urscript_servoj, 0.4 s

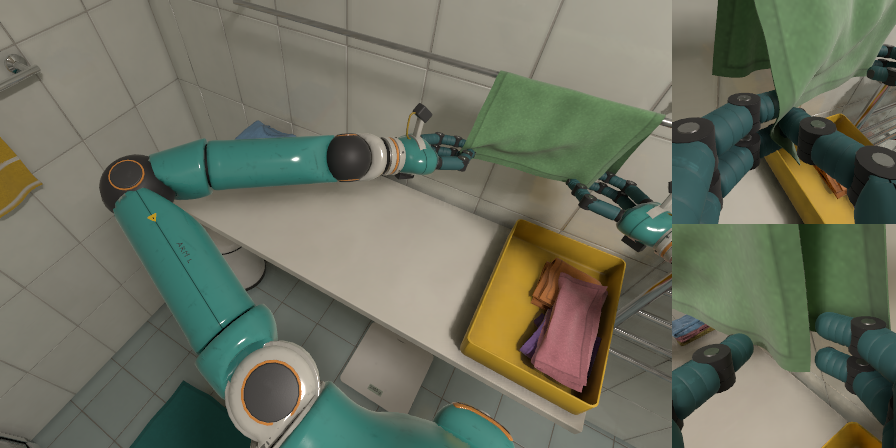R joints 108 60 -93 93 -138 -9 -16, 625 17 1165, 48 87 -14, 84 -50 -23, 36, tips 0 -27 145, 12 26 146, -12 26 147. L joints 116 103 -94 127 -117 17 -30, 537 216 1202, 80 -52 -28, -49 -85 19, 0, tips 0 6 146, 12 -4 147, -12 -4 147. Torso joints 464. Base. Camera -7 93 1667, 48 37 -79, 58 -81 -2
servoj([1.8860, 1.0525, -1.6147, 1.6256, -2.4089, -0.1630, -0.2794]) # right
rq_move(182) # right
set_thumb([0.000, -0.027, 0.145]) # right
set_index([0.012, 0.026, 0.146]) # right
set_middle([-0.012, 0.026, 0.147]) # right
servoj([2.0322, 1.7908, -1.6416, 2.2109, -2.0481, 0.2950, -0.5297]) # left
rq_move(255) # left
set_thumb([0.000, 0.006, 0.146]) # left
set_index([0.012, -0.004, 0.147]) # left
set_middle([-0.012, -0.004, 0.147]) # left
set_torso([0.464])
set_base([0.000, 0.000, 0.0000])

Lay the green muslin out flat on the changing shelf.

servoj([1.8712, 1.0429, -1.5845, 1.6427, -2.4023, -0.1291, -0.2950]) # right
rq_move(186) # right
set_middle([-0.012, 0.025, 0.147]) # right
set_thumb([0.000, -0.012, 0.137]) # left
set_index([0.012, 0.010, 0.141]) # left
set_middle([-0.012, 0.010, 0.141]) # left
set_base([0.000, 0.000, -0.0001])
